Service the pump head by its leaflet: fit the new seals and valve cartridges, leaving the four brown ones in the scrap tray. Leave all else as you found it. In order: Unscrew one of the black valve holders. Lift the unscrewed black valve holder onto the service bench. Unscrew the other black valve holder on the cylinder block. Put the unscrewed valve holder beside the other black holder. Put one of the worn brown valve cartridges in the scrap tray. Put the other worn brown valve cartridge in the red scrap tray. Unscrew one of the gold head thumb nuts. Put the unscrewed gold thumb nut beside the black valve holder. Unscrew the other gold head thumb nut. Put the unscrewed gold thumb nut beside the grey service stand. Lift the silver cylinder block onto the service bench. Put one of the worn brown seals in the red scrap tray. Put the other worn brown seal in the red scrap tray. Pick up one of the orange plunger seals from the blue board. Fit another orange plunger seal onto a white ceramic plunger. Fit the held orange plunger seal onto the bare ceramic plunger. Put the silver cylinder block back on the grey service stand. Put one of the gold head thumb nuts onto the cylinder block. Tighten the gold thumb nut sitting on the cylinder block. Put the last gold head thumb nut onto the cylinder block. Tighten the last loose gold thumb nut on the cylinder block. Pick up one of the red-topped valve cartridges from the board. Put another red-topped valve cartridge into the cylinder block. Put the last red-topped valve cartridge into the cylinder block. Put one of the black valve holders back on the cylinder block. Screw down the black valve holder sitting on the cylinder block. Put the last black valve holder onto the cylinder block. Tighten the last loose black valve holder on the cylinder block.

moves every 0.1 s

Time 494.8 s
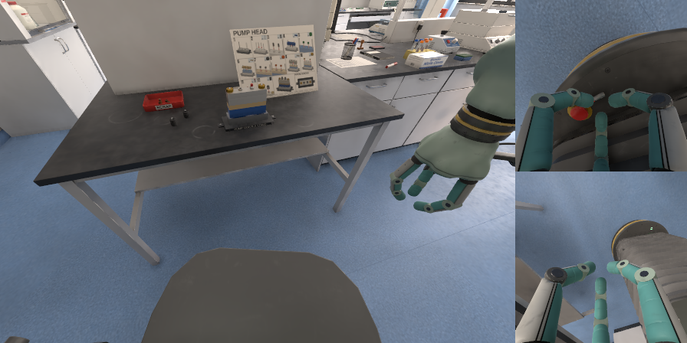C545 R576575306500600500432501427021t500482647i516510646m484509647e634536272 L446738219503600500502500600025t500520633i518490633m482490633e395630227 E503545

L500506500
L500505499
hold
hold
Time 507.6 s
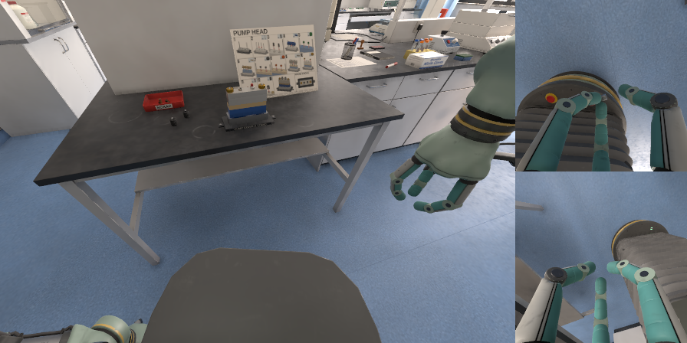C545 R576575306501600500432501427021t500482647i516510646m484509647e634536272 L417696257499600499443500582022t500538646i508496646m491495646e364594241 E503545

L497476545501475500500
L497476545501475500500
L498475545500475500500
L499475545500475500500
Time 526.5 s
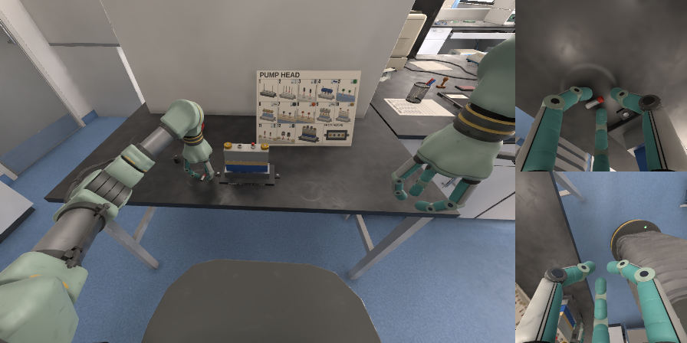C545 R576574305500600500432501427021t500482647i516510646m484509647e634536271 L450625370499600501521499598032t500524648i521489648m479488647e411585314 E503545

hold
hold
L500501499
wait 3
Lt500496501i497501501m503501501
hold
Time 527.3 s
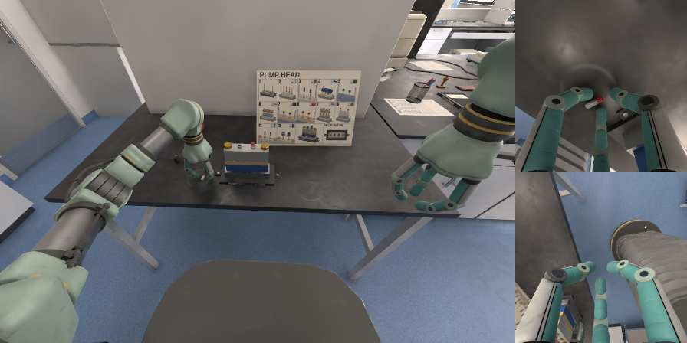C545 R576574305500600500432501427021t500482647i516510646m484509647e634536271 L450625370499600501520499598030t500523649i520489648m480489648e411585314 E503545

hold
Li497501500m501501500
Li496502499
Lt500498499i496502499
Li496503499
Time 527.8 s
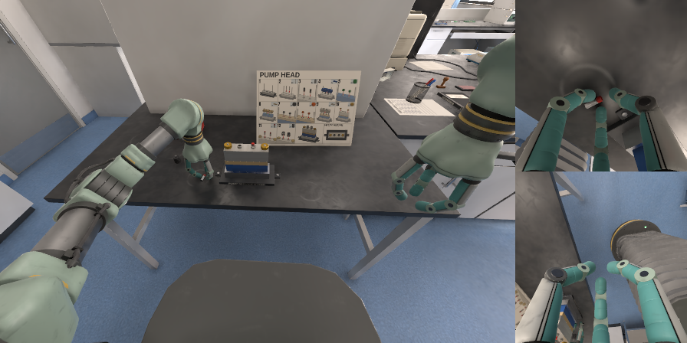C545 R576574305500600500432501427021t500482647i516510646m484509647e634536271 L450625370499600501520499598025t500522649i515491648m482490648e411585314 E503545

Li496503499
L499501498i496503499
Li496502499
Li496502498m500499500
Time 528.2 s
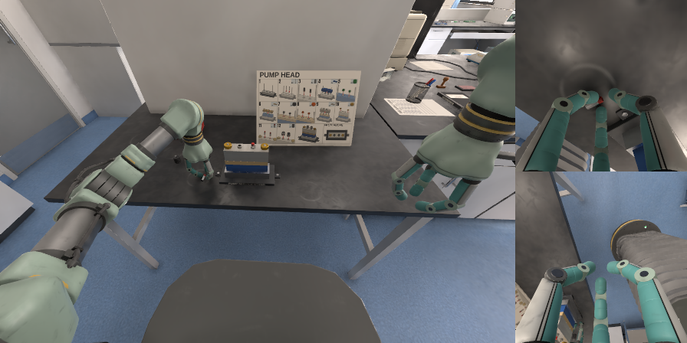C545 R576574305500600500432500427021t500482647i516510646m484509647e634536271 L450625370500600501521499598020t500522649i511494647m482490648e411585314 E503545

Lt500499500i496502498
Li496502498m501500500
Li496502499m501501500
hold
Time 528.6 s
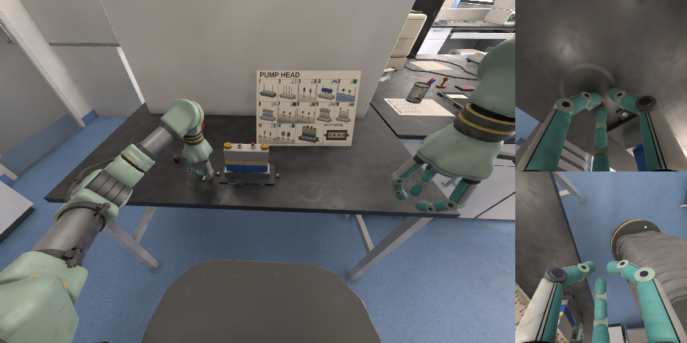C545 R576574305500600500432500427021t500482647i516510646m484509647e634536271 L450625370500600501521499598017t500522649i507496645m482490648e411585314 E503545

Li497502499
hold
hold
hold
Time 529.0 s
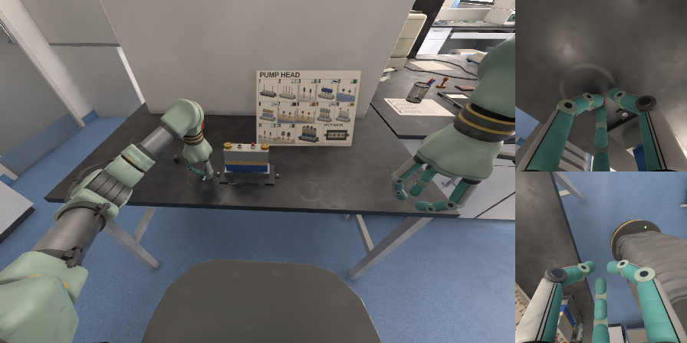C545 R576574305500600500432500427021t500482647i516510646m484509647e634536271 L450625370500600501521499598015t500522649i504498644m483490648e411585314 E503545

hold
hold
L499500498
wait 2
Lt500493497m503501500
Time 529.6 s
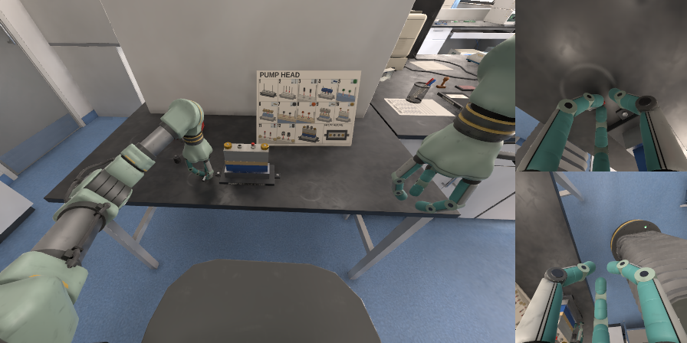C545 R576574305500600500432500427021t500482647i516510646m484509647e634536271 L450625370500600501521499598015t500522649i504498644m483490648e411585314 E503545

Lt500494499m504502499
Lt500494499m504502499
Lt500495500m505502499
Lt500495499i499499500
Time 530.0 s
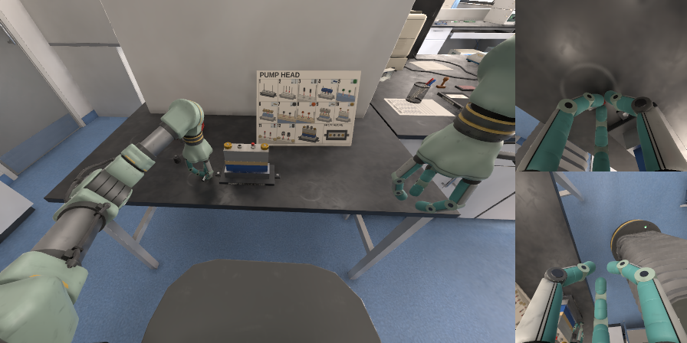C545 R576574305500600500432501427021t500482647i516510646m484509647e634536271 L450625370500600500521500598008t500514647i504498644m485492648e411585314 E503545

Lt500497499
Li498498500
Li497498500
hold
Li496497499
hold
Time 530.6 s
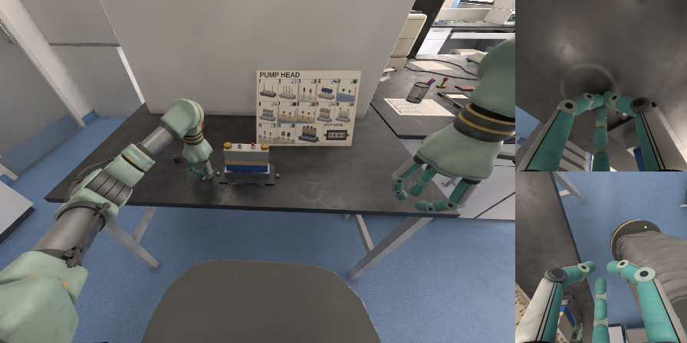C545 R576574305500600500432500427021t500482647i516510646m484509647e634536271 L450625370499600500521500598006t500512647i504498645m485492648e411585314 E503545

hold
Lt500503499i503499500m497499500
hold
hold
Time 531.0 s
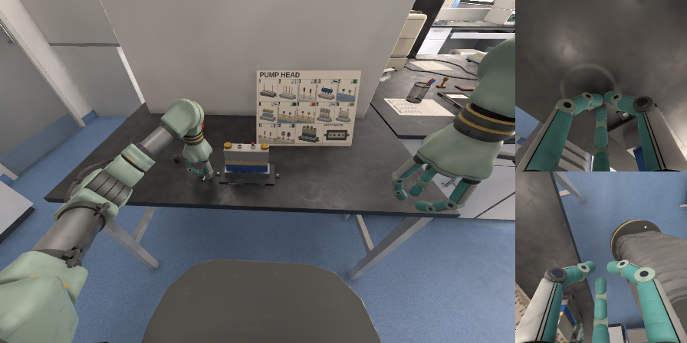C545 R576574305500600500432500427021t500482647i516510646m484509647e634536271 L450625370499600500521500598010t500514646i506497644m484491648e411585314 E503545

Lt500503500i503499500m498498500
Lt500504500i503499500m497498500
Lt500504500i502498500m497497500
Lt500505500i502498500m496496501
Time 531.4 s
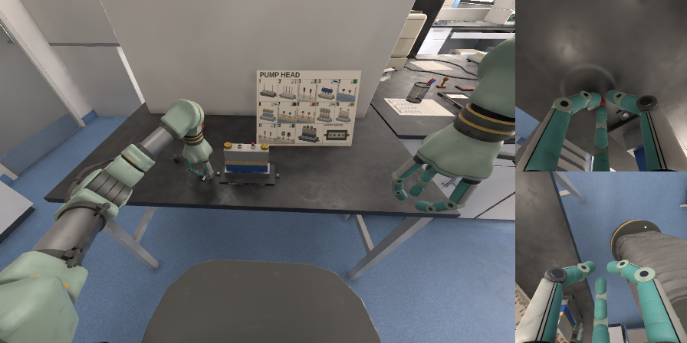C545 R576574305500600500432500427021t500482647i516510646m484509647e634536271 L450625370499600500521500598016t500519646i508496644m483490647e411585314 E503545

Lt500505501i502498500m495495502
Lt500505501i503499500m495496502
Li503498500
Lt500502500i503498500m496498501
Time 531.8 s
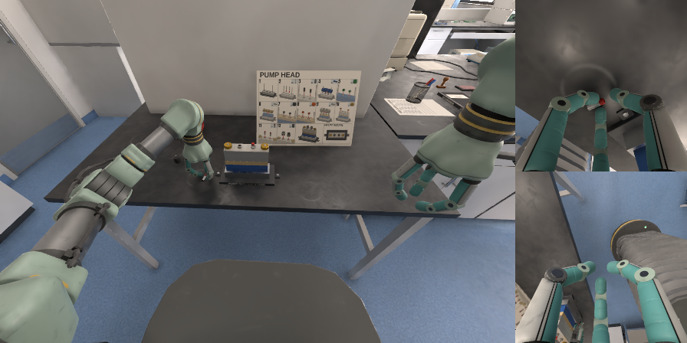C545 R576574305500600500432501427021t500482647i516510646m484509647e634536271 L450625370499600500521500598023t500524647i511494644m481488648e411585314 E503545

Li503498501m496500502
Li504498501m497501501
Li504498501m498503501
Li504498501
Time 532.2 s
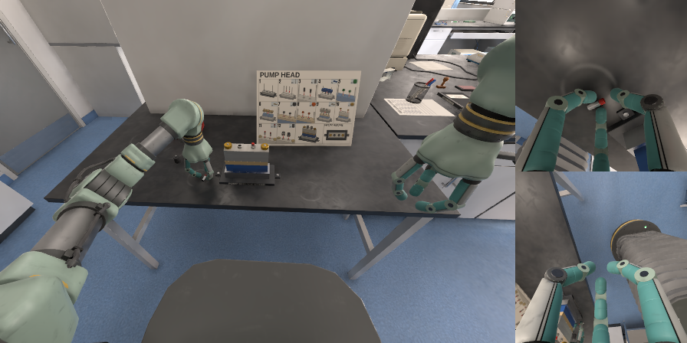C545 R576574305500600500432501427021t500482647i516510646m484509647e634536271 L450625370499600500521500598027t500524647i515491645m480489648e411585314 E503545

Li504498501m499504501
L501499499i504498501
L502499499m499503501
Lm498501500
L503500498i501499500m497499501
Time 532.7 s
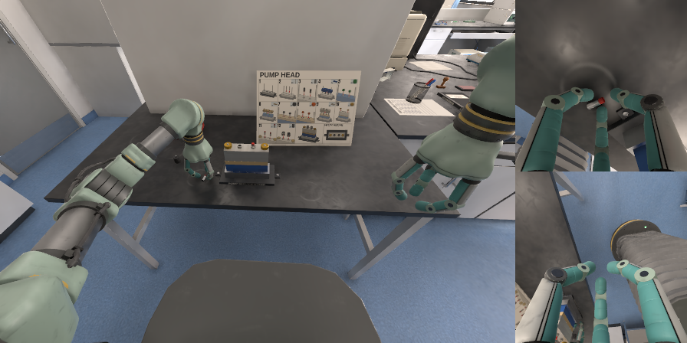C545 R576574305500600500432501427021t500482647i516510646m484509647e634536271 L451625370499600500521500598028t500524647i519489646m482491648e411585314 E503545

Lm496497500
Lm497496501
Lm497495501
Lm497494501
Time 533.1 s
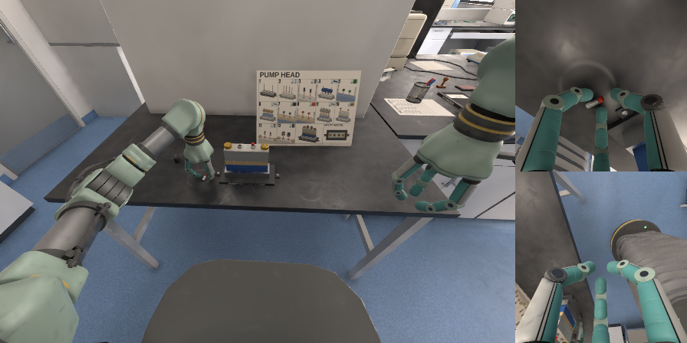C545 R576574305500600500432500427021t500482647i516510646m484509647e634536271 L451625369499600500521500598030t500524647i520489646m481490648e411585314 E503545

Lm496494502
Lm497495502
Lm498498501
Lm498499501
Lm498501501
L499500499499501497500m498502501
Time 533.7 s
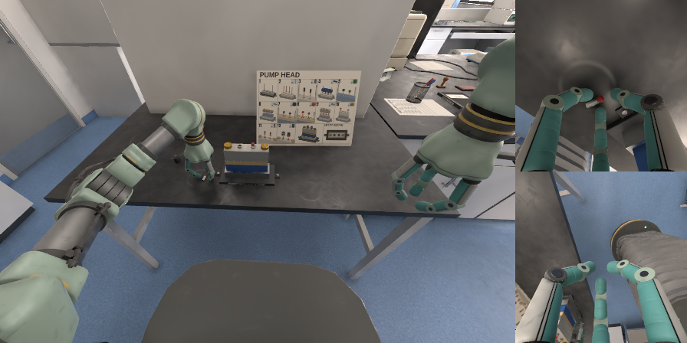C545 R576574305500600500432501427021t500482647i516510646m484509647e634536271 L451625369500600500521500598031t500524647i520489646m481488648e411585314 E503545

L498499499499500495500m498503501
L498499500499500495500m498504501
hold
hold
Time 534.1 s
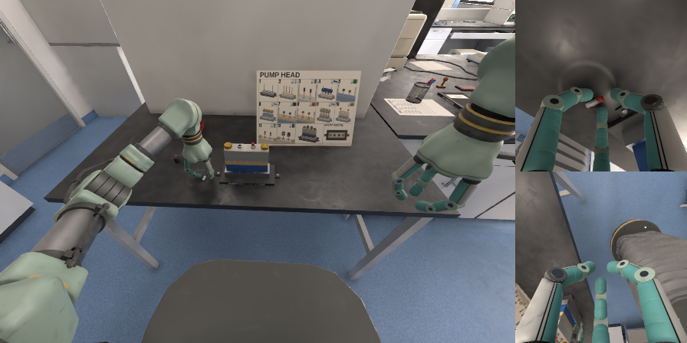C545 R576574305500600500432501427021t500482647i516510646m484509647e634536271 L451625369504600499521500598030t500524647i520489646m480490649e411585314 E503545

Lm499501500
Lm499499499
Lm499497499
Lt500497501i497501500m500497499
Lm503500500
Lt500497501
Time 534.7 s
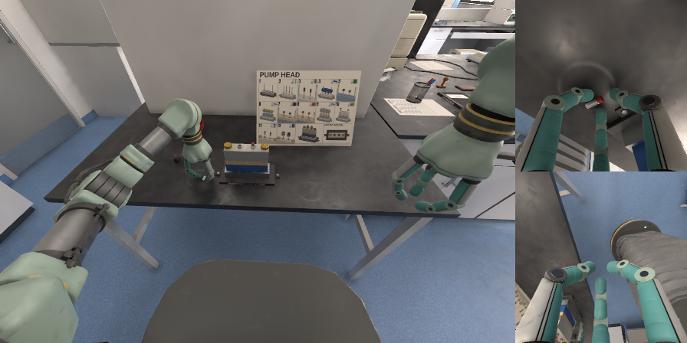C545 R576574305500600500432500427021t500482647i516510646m484509647e634536271 L451625369504600499521500598029t500522647i518489646m480488648e411586314 E503545

Lt500497501i498502501
Lt500496500i498502500m503501500
Lt500496500i498502500m503501500
Lt500496500i497501500m503502500
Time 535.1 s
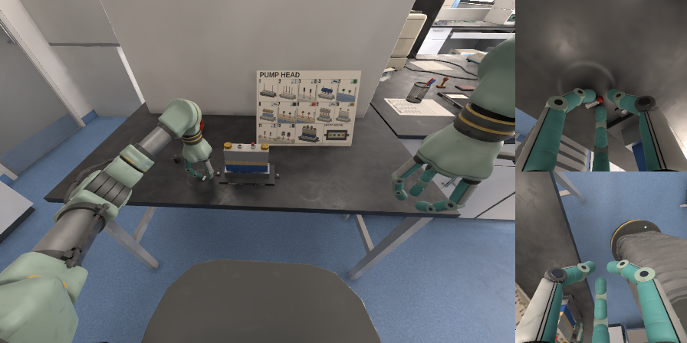C545 R576574305500600500432501427021t500482647i516510646m484509647e634536271 L451625369504600499521500598022t500518648i516491646m483490648e411586314 E503545

Lt500495500i497501501m503502500
Lt500495499i497501500m503502499
Lt500494498i498502500m504502499
Lt500494498i498502500m504502499
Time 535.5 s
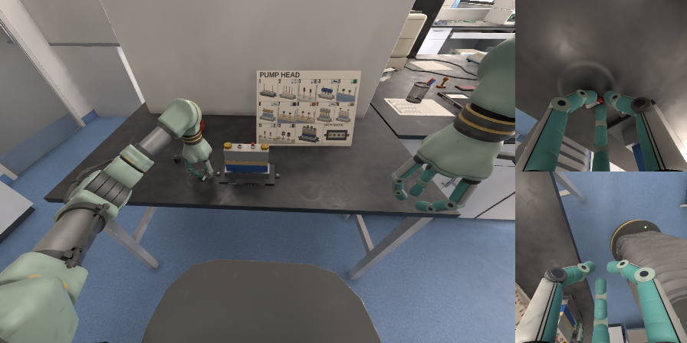C545 R576574305500600500432501427021t500482647i516510646m484509647e634536271 L451625369504600499521500598013t500513647i513492647m487492648e411586314 E503545

Lt500498499i498502500m504502499
Li497501500m504502499
Lt500502500i497501500m504503499
hold
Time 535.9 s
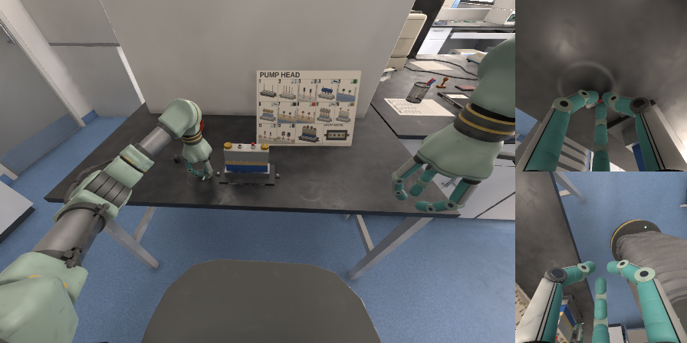C545 R576574305500600500432501427021t500482647i516510646m484509647e634536271 L451625369504600499521500598008t500511646i512494647m490494647e411586314 E503545

L500498499i497501500m504503499
L500497499i496501499m506503497
L499495499m506502497
L499493499m507501497
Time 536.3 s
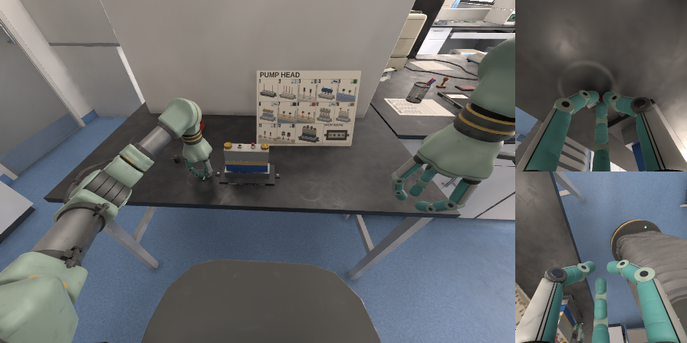C545 R576574305500600500432501427021t500482647i516510646m484509647e634536271 L451624369504600499521500598006t500512646i511494648m492497646e411585314 E503545

L499491499m507500497
L500488499
L500487499
L500486499
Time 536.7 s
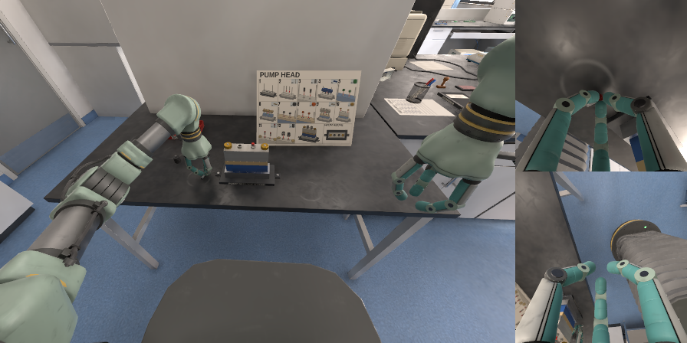C545 R576574305500600500432500427021t500482647i516510646m484509647e634536271 L451622370504600499521500598005t500512646i511494648m493496646e410583314 E503545

L500487499
L500487499
hold
hold
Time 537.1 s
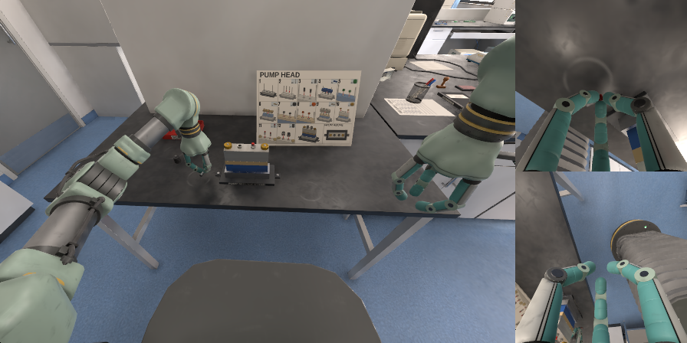C545 R576574305500600500432501427021t500482647i516510646m484509647e634536271 L451618370504600499521500598005t500512646i511495648m494496646e410580315 E503545

hold
hold
L499494499501500499500
L498490500503500499500
L497483501506500499500
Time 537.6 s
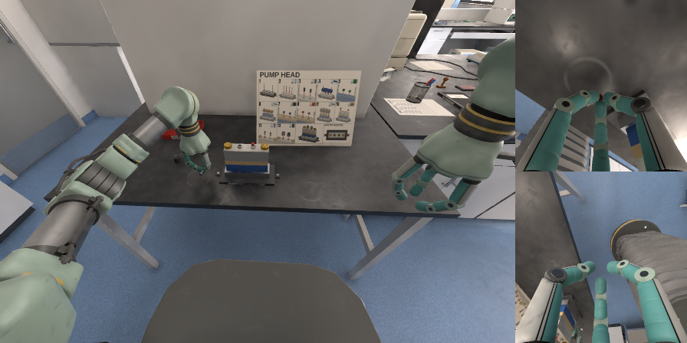C545 R576574305500600500432500427021t500482647i516510646m484509647e634536271 L451617370505600500521499598005t500512646i511495648m494496646e409579315 E503545

L497478502508499499500
L497471502511499499500
L497466502512499499500
L498463502514499499500
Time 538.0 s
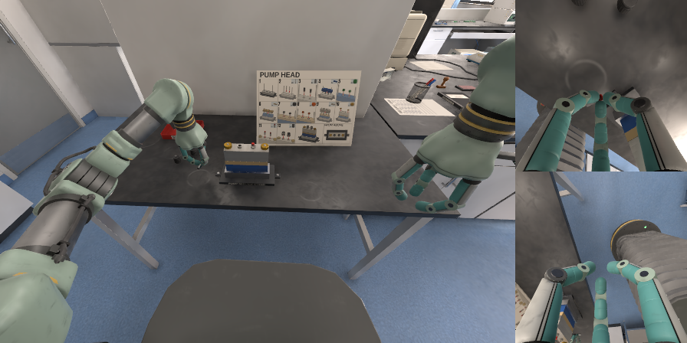C545 R576574305500600500432500427021t500482647i516510646m484509647e634536271 L450609371506599511520488597005t500512646i511495648m494496646e406577314 E503545

L500463501514499499500e493493498
L502465500515498499500e494496498
L504466499515498499500e496496499
L507467497516498498500e497498499
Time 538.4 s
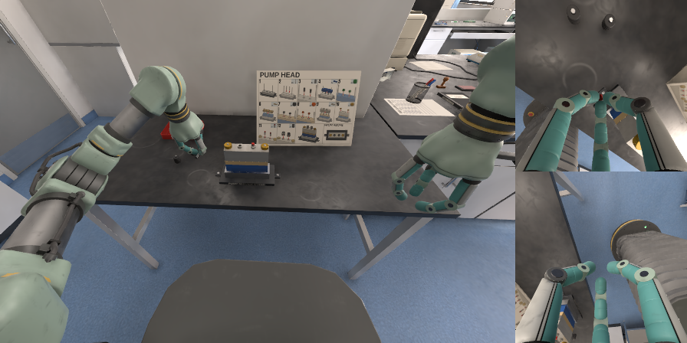C545 R576574305500600500432500427021t500482647i516510646m484509647e634536271 L451598372506596527518473594005t500512646i511495648m494496646e403574313 E503545

L510468496517499498500
L511470495518499498500
L513473494518498498500
L516475494518498498500
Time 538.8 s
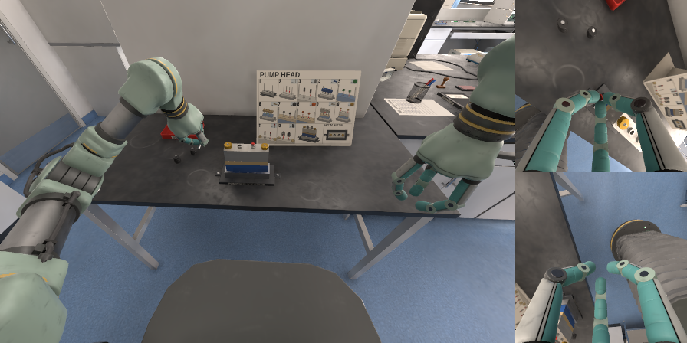C545 R576574305500600500432501427021t500482647i516510646m484509647e634536271 L455588372508589545516454588005t500512646i511495648m494496646e401574313 E503545

L519477494518498498500
L521480493519498498500
L521482493519498498500
L521486493519499499500
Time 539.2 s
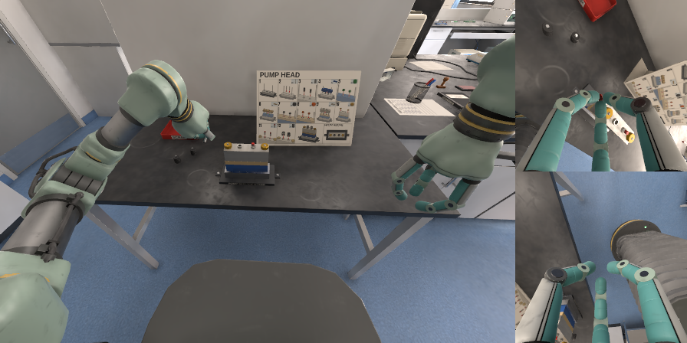C545 R576574305500600500432500427021t500482647i516510646m484509647e634536271 L461581371508578563513437577005t500512646i511495648m494496646e403576313 E503545

L522488493518499499500e516519503
L522491493518499498500
L522493493519498498500
L521495494520498498500m499501500
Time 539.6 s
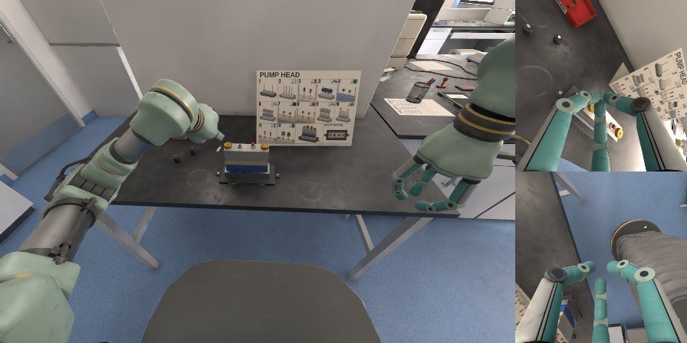C545 R576574305500600500432500427021t500482647i516510646m484509647e634536271 L468578369508563577511423562003t500512646i510495648m497496645e408582314 E503545

L521498495520498498500
L520501496521498498500
L519503497521498498500
L518505497521498498500
